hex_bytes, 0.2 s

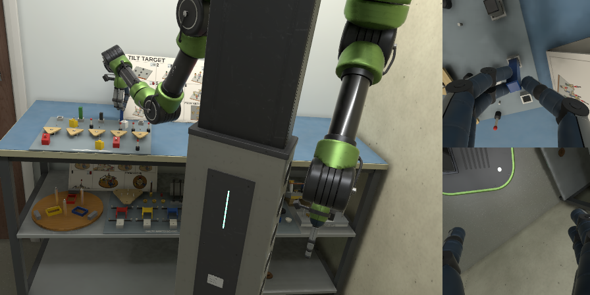R 395 750 1001, 8 98 19, 35 -21 91, 126, tips 0 -75 146, 12 74 147, -12 74 147. L -359 573 1547, 1 100 0, 24 0 97, 12, tips 0 15 145, 12 -13 146, -12 -14 146. Base. Camera 1509, 5 42 91, 99 -12 0

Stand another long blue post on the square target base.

800800800800800800000800800800800800800800800800800800800800800800FBB8007B17F580082C7EB8008347EC800800800
